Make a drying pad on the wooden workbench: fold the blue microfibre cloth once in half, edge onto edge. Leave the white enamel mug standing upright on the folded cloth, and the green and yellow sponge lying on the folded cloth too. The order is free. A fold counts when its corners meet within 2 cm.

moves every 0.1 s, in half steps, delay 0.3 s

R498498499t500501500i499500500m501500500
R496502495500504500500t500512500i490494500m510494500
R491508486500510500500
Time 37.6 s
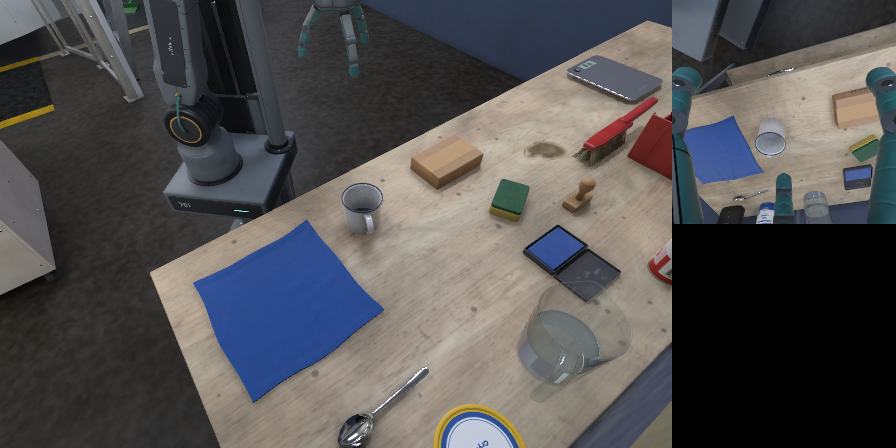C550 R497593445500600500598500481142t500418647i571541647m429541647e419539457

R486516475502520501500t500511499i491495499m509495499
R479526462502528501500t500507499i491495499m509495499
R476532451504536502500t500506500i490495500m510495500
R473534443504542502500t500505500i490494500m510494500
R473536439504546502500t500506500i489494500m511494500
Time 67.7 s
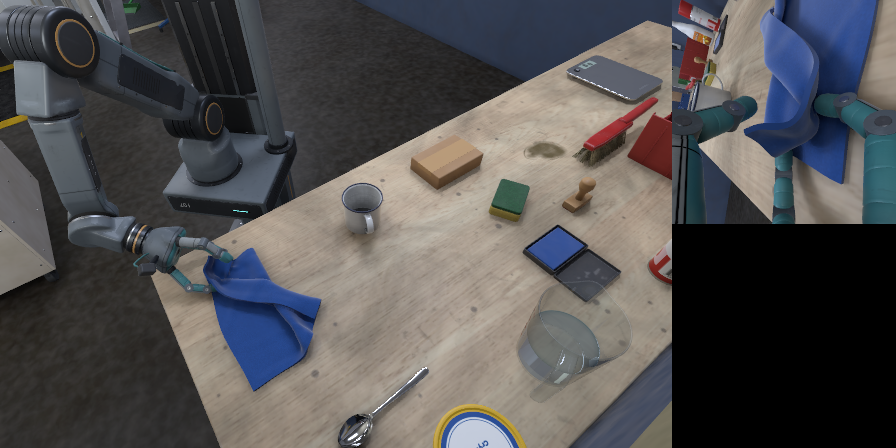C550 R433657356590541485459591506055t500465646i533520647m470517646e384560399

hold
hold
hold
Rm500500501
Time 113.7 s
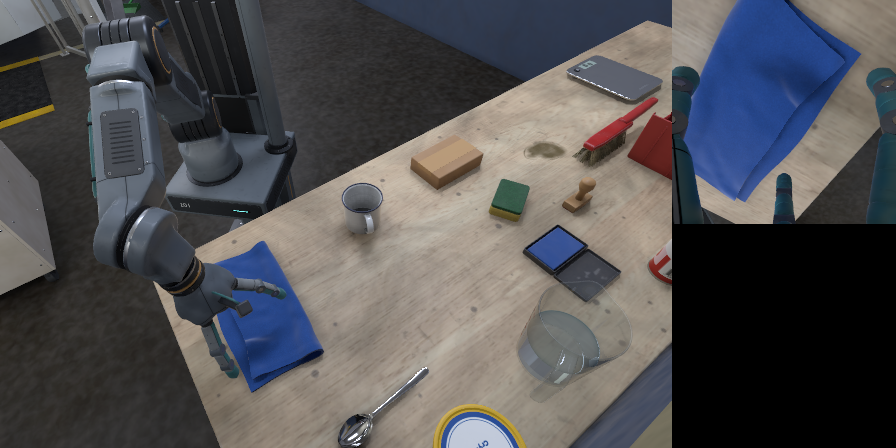C550 R450649322525597503418522448142t500417647i571541647m429541647e416564394

R513514549513498498500
R512526542
R508534531
R506536523
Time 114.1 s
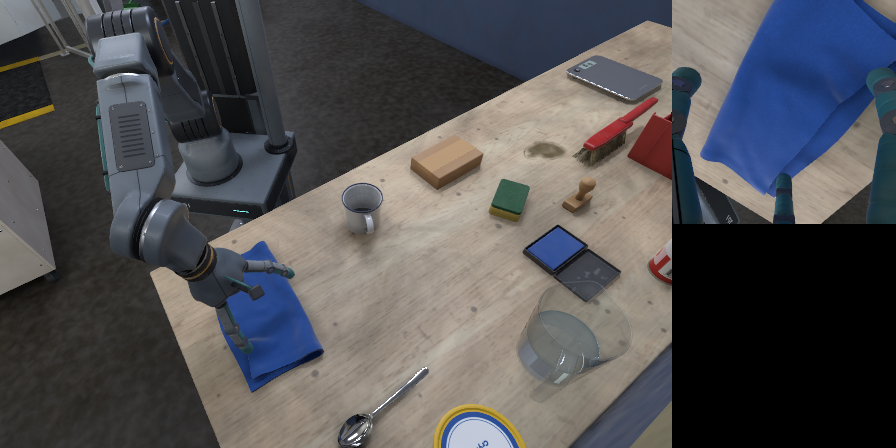C550 R453649331526596511418528450142t500418646i571541647m429541647e417562396

R502530514
R501526507
R499518502
R499514502
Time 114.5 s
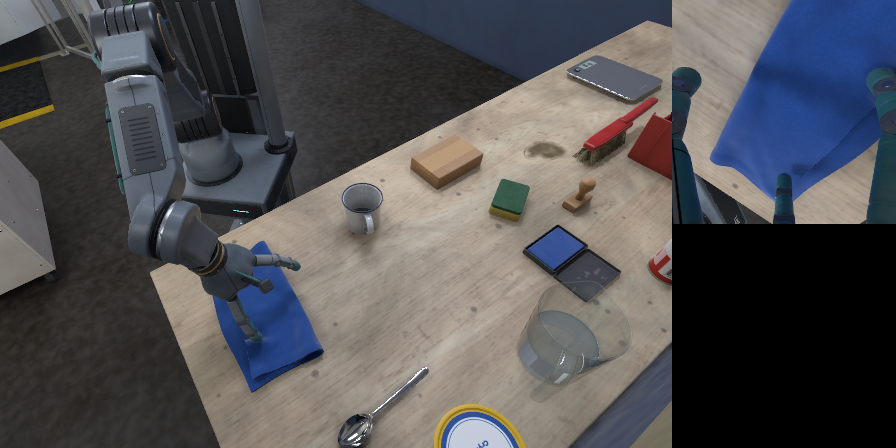C550 R455654338527595516419531451142t500418646i571541647m429541647e418562398

hold
hold
hold
R496500498m500500499
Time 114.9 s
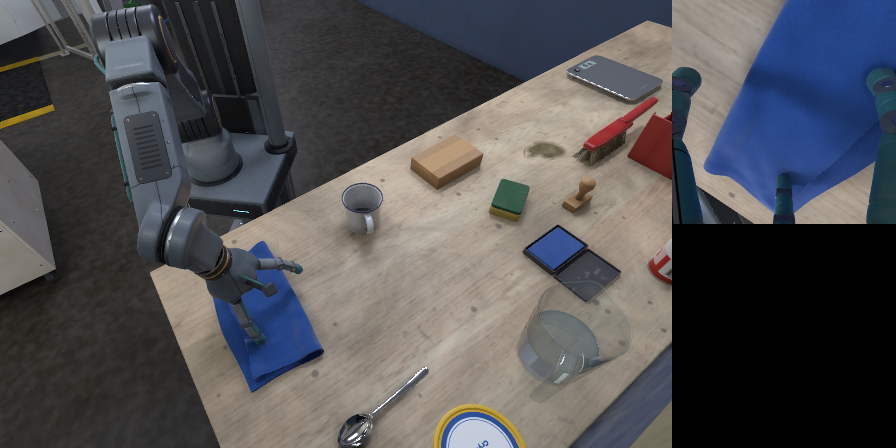C550 R455658339527595516419531451142t500418646i571541647m429541647e419562397

R495500497
R492498494i500499499
R491498491
R492498489
R492498489i501501500
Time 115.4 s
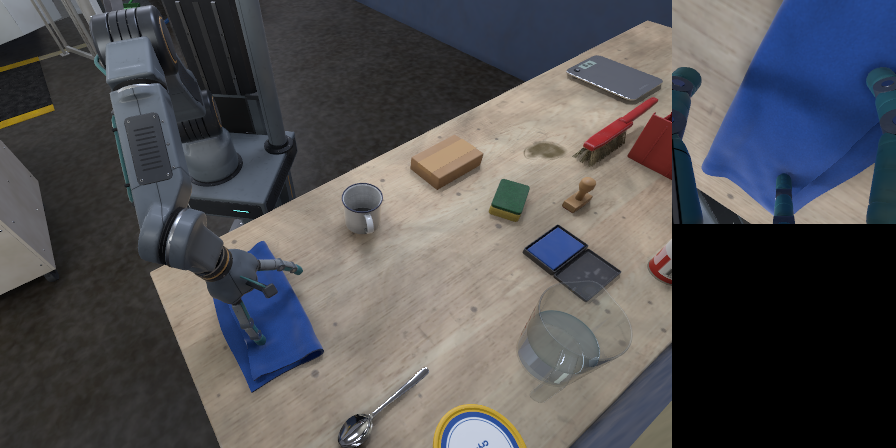C550 R455658339526595516419531451142t500418646i571541647m429541647e419563397

R492498489
R492498489
R494498490i500501500m500501501
R495498493
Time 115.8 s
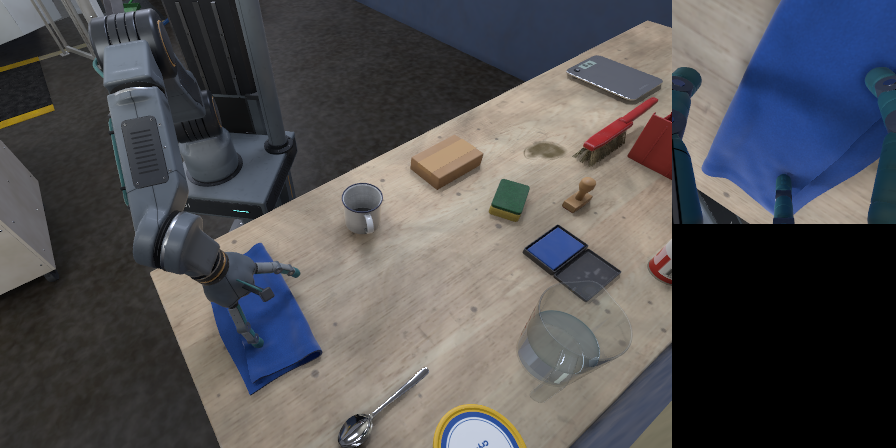C550 R454658337526595516419531451142t500418646i571540646m429541646e418563396

hold
hold
hold
Ri501501500
